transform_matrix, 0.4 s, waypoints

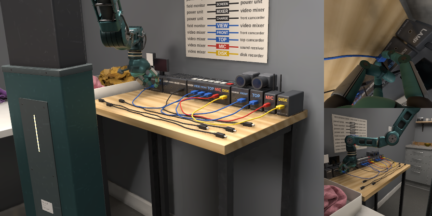R 548 158 38, 56 -12 -82, 80 -16 57, 28, tips 0 29 106, 17 10 153, -16 9 153. Base. Camera -724 -786 355, 79 55 -26, 56 -83 -5
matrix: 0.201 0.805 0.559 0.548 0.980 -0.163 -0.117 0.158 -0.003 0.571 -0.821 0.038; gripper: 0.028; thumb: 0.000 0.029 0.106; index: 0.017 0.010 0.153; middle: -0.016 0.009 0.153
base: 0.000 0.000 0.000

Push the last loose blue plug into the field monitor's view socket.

matrix: 0.192 0.811 0.553 0.551 0.981 -0.157 -0.110 0.155 -0.002 0.564 -0.826 0.039; gripper: 0.014; index: 0.009 0.006 0.150; middle: -0.009 0.005 0.150
